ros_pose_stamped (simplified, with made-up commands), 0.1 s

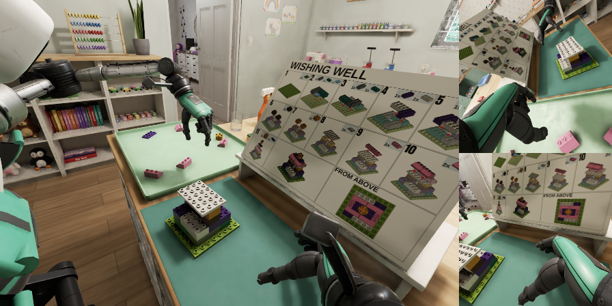R 463 -292 64, 0 70 -72, 100 0 0, 96, tips 15 -12 123, 21 106 124, 4 106 125, -13 107 122, -28 104 102. L 567 102 117, 0 0 -100, -26 97 0, 38, tips 15 -10 124, 15 -84 125, 6 -43 75, -10 -40 66, -21 -39 60. Camera 222 -382 393, 63 62 -48, 72 -70 4
right_pose: {position: {x: 0.4627, y: -0.2917, z: 0.0636}, orientation: {x: -0.655, y: -0.655, z: -0.265, w: 0.268}}
right_gripper: {position: 0.0960}
right_thumb: {thumb_x: 0.0150, thumb_y: -0.0120, thumb_z: 0.1231}
right_index: {index_x: 0.0211, index_y: 0.1057, index_z: 0.1242}
right_middle: {middle_x: 0.0040, middle_y: 0.1062, middle_z: 0.1253}
right_ring: {ring_x: -0.0125, ring_y: 0.1067, ring_z: 0.1216}
right_little: {little_x: -0.0281, little_y: 0.1044, little_z: 0.1022}
left_pose: {position: {x: 0.5674, y: 0.1016, z: 0.1174}, orientation: {x: 0.131, y: -0.991, z: 0.002, w: 0.000}}
left_gripper: {position: 0.0384}
left_thumb: {thumb_x: 0.0150, thumb_y: -0.0100, thumb_z: 0.1241}
left_index: {index_x: 0.0153, index_y: -0.0838, index_z: 0.1254}
left_middle: {middle_x: 0.0060, middle_y: -0.0432, middle_z: 0.0746}
left_ring: {ring_x: -0.0098, ring_y: -0.0400, ring_z: 0.0659}
left_little: {little_x: -0.0212, little_y: -0.0390, little_z: 0.0596}

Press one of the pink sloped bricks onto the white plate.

right_pose: {position: {x: 0.4627, y: -0.2916, z: 0.0635}, orientation: {x: -0.655, y: -0.655, z: -0.265, w: 0.268}}
left_pose: {position: {x: 0.5851, y: 0.1141, z: 0.1132}, orientation: {x: 0.212, y: -0.977, z: 0.002, w: 0.001}}
left_gripper: {position: 0.0389}
left_thumb: {thumb_x: 0.0146, thumb_y: -0.0094, thumb_z: 0.1246}
left_index: {index_x: 0.0149, index_y: -0.0837, index_z: 0.1254}
left_middle: {middle_x: 0.0060, middle_y: -0.0432, middle_z: 0.0748}
left_ring: {ring_x: -0.0098, ring_y: -0.0403, ring_z: 0.0658}
left_little: {little_x: -0.0210, little_y: -0.0391, little_z: 0.0596}
